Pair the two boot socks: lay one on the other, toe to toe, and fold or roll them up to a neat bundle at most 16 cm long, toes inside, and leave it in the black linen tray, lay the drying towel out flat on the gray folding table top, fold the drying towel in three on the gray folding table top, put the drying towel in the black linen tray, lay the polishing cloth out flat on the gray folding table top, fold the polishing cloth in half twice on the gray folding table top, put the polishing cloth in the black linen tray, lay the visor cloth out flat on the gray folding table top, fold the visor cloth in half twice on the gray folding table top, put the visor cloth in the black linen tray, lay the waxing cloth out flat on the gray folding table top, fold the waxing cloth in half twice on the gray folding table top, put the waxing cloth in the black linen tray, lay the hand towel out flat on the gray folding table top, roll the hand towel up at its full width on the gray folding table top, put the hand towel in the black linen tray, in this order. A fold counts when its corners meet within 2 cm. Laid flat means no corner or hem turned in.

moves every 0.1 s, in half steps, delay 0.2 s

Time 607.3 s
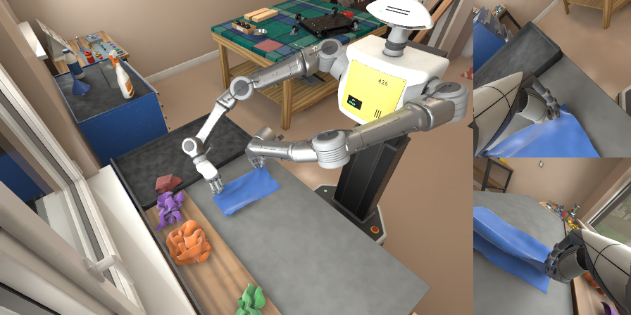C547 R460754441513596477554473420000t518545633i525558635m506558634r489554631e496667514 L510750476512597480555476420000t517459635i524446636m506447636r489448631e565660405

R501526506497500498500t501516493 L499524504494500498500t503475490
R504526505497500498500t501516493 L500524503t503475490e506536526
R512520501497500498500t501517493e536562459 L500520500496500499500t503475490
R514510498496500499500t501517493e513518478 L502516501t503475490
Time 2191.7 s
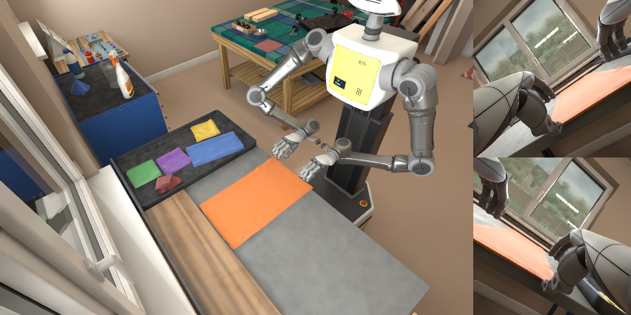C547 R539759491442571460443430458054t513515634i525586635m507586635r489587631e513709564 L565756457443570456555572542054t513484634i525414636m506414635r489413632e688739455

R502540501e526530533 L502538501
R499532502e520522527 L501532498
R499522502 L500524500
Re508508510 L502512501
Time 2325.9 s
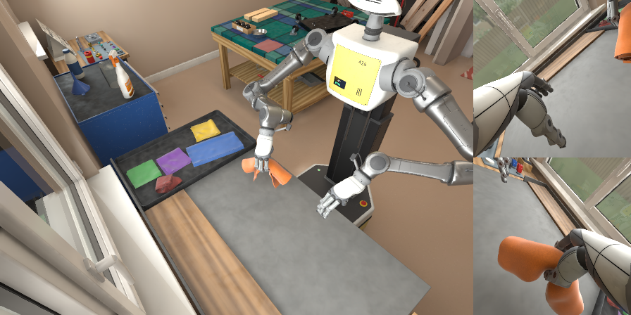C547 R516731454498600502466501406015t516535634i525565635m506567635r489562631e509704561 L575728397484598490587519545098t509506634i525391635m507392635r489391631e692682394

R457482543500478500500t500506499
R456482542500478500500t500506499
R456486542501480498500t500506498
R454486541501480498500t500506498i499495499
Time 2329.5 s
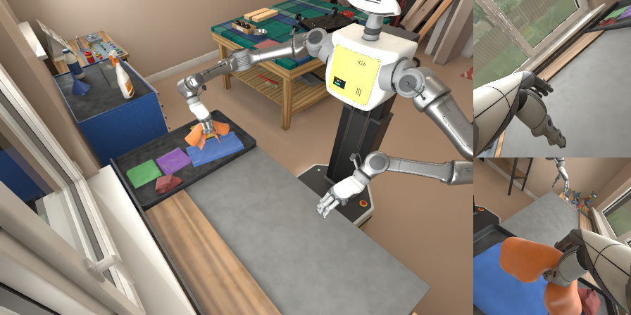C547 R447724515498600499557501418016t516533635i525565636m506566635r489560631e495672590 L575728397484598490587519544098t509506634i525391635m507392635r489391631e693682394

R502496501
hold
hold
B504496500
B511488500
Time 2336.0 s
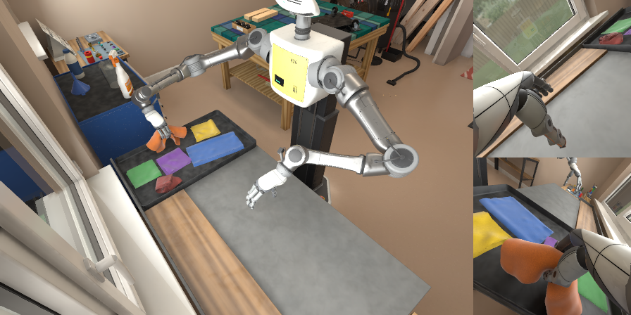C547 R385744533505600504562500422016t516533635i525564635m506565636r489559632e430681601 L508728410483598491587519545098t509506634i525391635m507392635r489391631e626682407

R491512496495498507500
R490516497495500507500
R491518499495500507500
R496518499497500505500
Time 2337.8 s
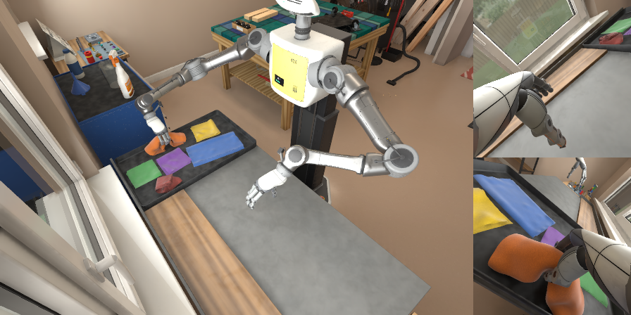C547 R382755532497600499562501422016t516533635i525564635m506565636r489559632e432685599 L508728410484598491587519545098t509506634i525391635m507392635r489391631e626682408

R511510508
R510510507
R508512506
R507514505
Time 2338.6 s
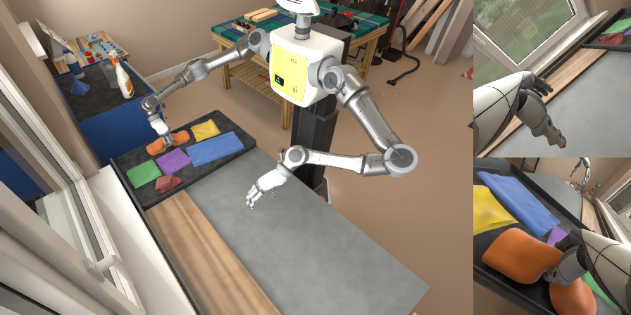C547 R385760535498600499562500422016t516533635i525564635m506565636r489559632e434688602 L508728410483598491587519545098t509506634i525391635m507392635r489391631e626682408

R495504494
hold
hold
hold
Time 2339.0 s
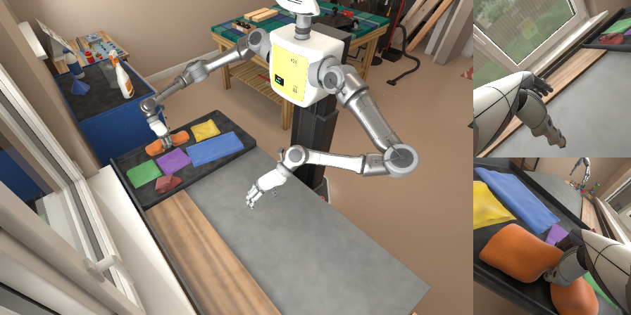C547 R383762533498600499562500422016t516533635i525564635m506565636r489559632e433688598 L508728410483598491587519545098t509506634i525391635m507392635r489391631e626682408

R503498500t500501500i500501501m500502500r500503501
Rt498489500i500514502m500514501r500512502
R502496501t496476500i500525501m500526500r500533501
R500496503t496474499i499529499r500535499
R500494503m500520498
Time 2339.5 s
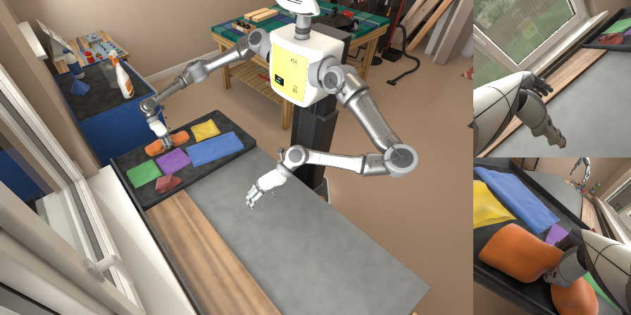C547 R383762533497600499562501422029t515527635i525572637m507573637r489566633e433688598 L508728410483598491587519545098t509506634i525391635m507392635r489391631e626682408

R500494503r500511498
R500494503
R500494503
R500492503
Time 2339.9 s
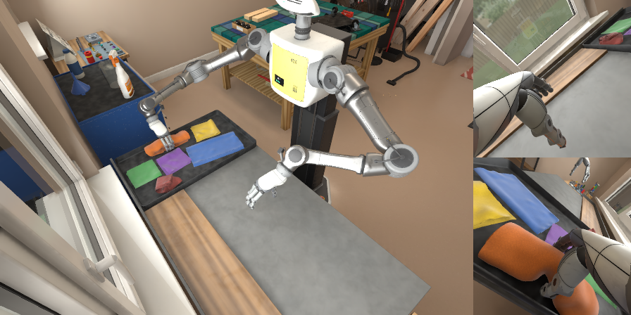C547 R383761533497600499563500422076t511505634i525597636m507597635r489598632e433688598 L508728410483598491587519545098t509506634i525391635m507392635r489391631e626682408

R500492503
R502494504
R503494502
hold
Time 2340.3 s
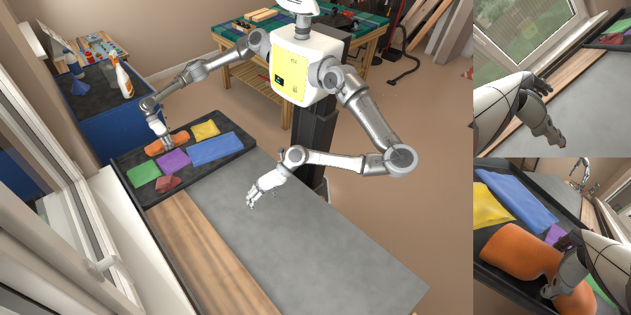C547 R382760534497600499563500422077t511504634i525597636m507598635r489598631e433688599 L508728410483598491587519545098t509506634i525391635m507392635r489391631e626682408

R502496501
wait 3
R502488501
R502476501
R502464501
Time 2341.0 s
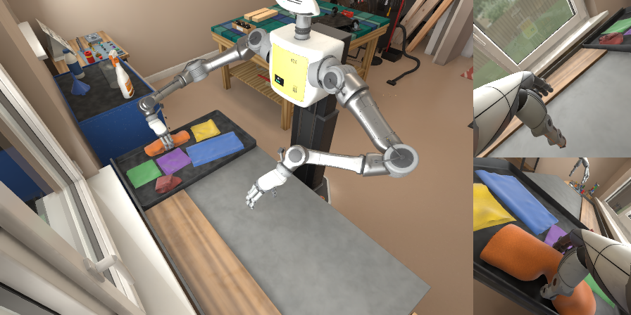C547 R383759534497600499563500422077t511504634i525597636m507598635r489598631e433687599 L508728410483598491587519545098t509506634i525391635m507392635r489391631e626682408

R504456501
R503452502
R503454502
R503456502
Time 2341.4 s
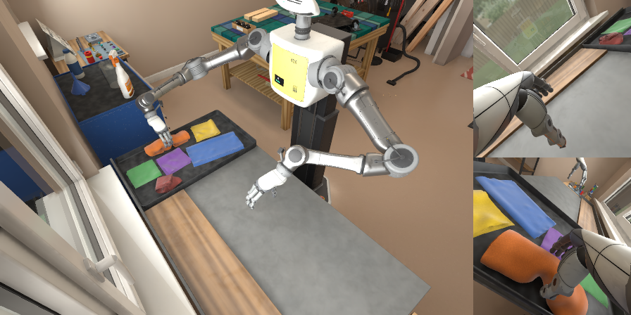C547 R383753534497600499562501422077t511504634i525597636m507598635r489598631e432685602 L508728410483598491587519545098t509506634i525391635m507392635r489391631e626682408

R506454502500502500500
R512456504500504500500e496478519
R517458507500506500500
R520458509498506499500
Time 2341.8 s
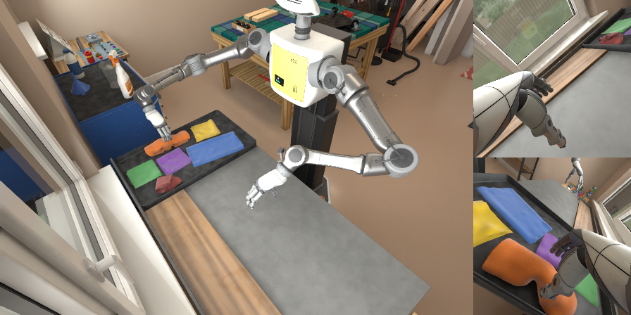C547 R383743534497600499562501422077t511504634i525597636m507598635r489598631e431681605 L508728410484598491587519545098t509506634i525391635m507392635r489391631e626682408

R524458512
R530462514500504497500
R531464515501504498500
R526470511500504500500
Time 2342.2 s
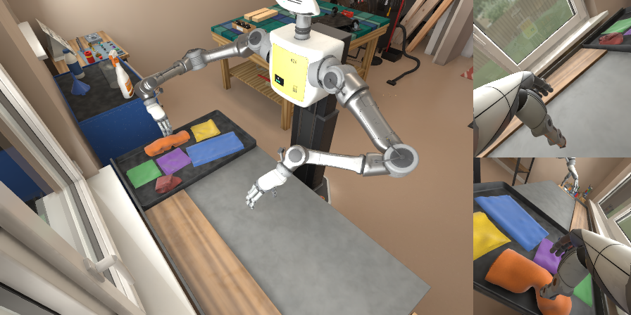C547 R387735536497600498559501419077t511504634i525597636m507598635r489598631e432677613 L508728410483598491587519545098t509506634i525391635m507392635r489391631e626682408

R520478509
R511488505
hold
hold
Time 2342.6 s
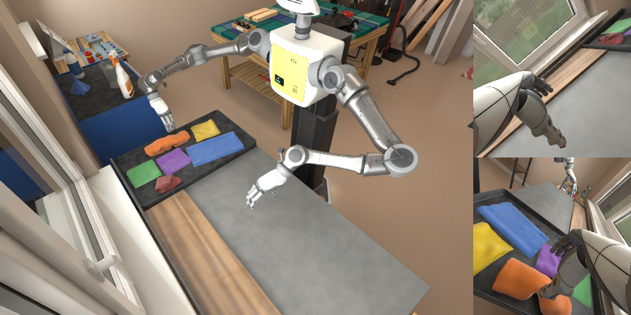C547 R392729538497600499557501418077t511504634i525597636m507598635r489598631e434674620 L508728410483598491587519545098t509506634i525391635m507392635r489391631e626682408

R503498500
hold
R507492505500504500500t499496500i500505500m500504501r500504500
R513480506498508499500t499492500i500508500m500508501r500508500
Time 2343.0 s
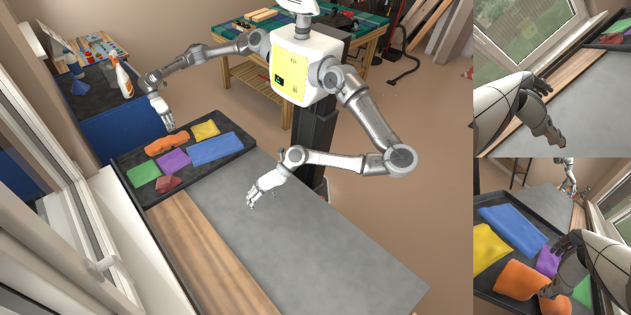C547 R393728538497600499557501418077t511504634i525597636m507598635r489598631e434674620 L508728410484598491587519545098t509506634i525391635m507392635r489391631e626682408

R523466509497514498500t498490500i500510500m500510500r500510500
R532452513497520498500t498490499i500510499m500511499r500509500
R536444515496522499500t499493499i500507499r500508500e518464554
R537444517494524498500m500504500
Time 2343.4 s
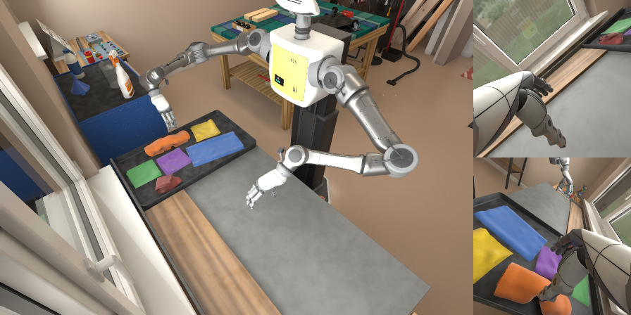C547 R395725539498600498552499415092t510497634i525605636m507605636r489606632e435672625 L508728410484598491587519545098t509506634i525391635m507392635r489391631e626682408

R537444517494524498500
R536442515495524497500
R537442517495524497500
R537442517495524497500
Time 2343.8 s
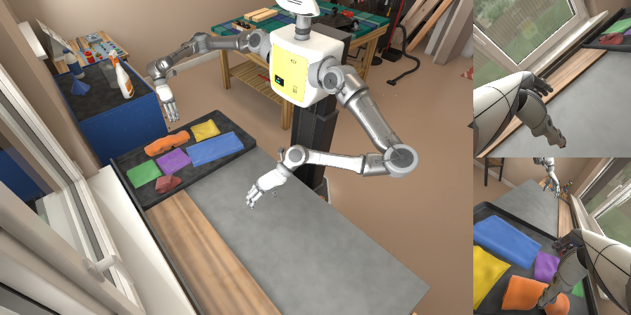C547 R402713542498600495537496407103t509490633i525612635m507613635r489613632e440664637 L508728410483598491587519545098t509506634i525391635m507392635r489391631e626682407

R534448514494522498500
R526460511496516499500
R517476507498510499500
R508490503
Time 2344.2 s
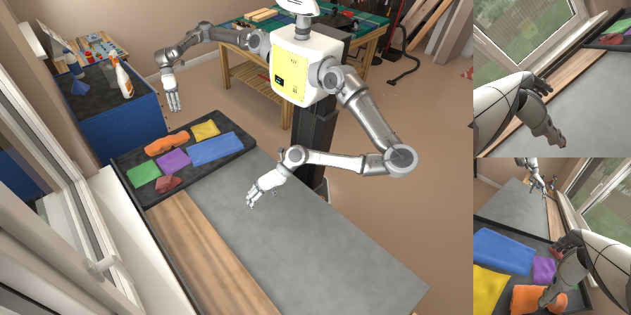C547 R410701545498600492520493402103t509490633i525612635m507613635r489613632e446653647 L508728410483598491587519545098t509506634i525391635m507392635r489391631e626682407

R503496500
hold
hold
hold
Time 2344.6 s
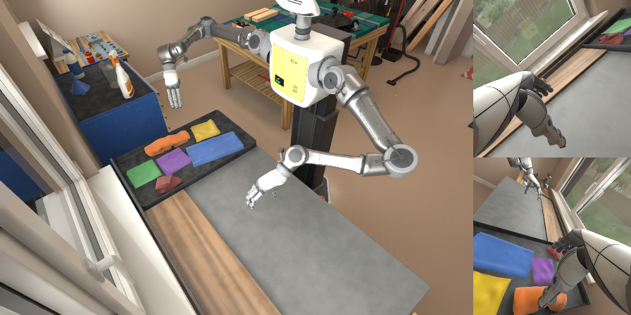C547 R412698546498600492515492401103t509490633i525612635m507613635r489613632e448649650 L508728410484598491587519545098t509506634i525391635m507392635r489391631e626682407

hold
hold
hold
R502498501
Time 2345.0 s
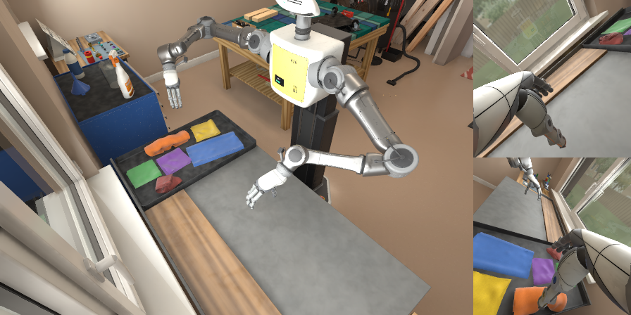C547 R412698546498600492515492401103t509490633i525612635m507613635r489613632e448649650 L508728410483598491587519545098t509506634i525391635m507392635r489391631e626682407

hold
hold
hold
hold
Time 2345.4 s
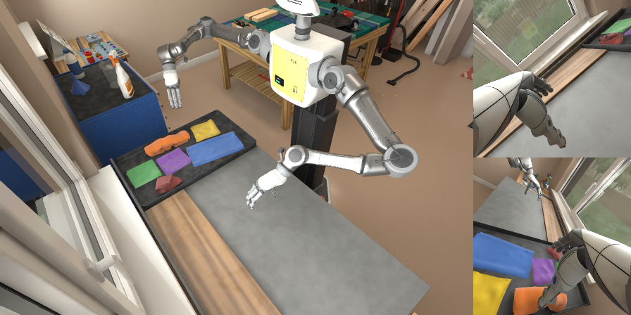C547 R412698546498600492515492402103t509490633i525612635m507613635r489613632e448649650 L508728410484598491587519545098t509506634i525391635m507392635r489391631e626682407

done
